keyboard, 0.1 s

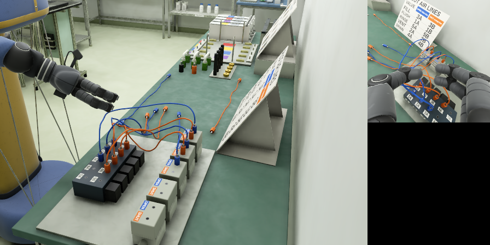R -186 410 836, 85 51 11, 28 -26 -92, 24, tips 0 -24 159, 15 22 160, -15 22 160. Camera 622, 1 49 87, 100 -2 0

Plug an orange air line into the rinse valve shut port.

> d15 r2 w10 k4 q3 j4
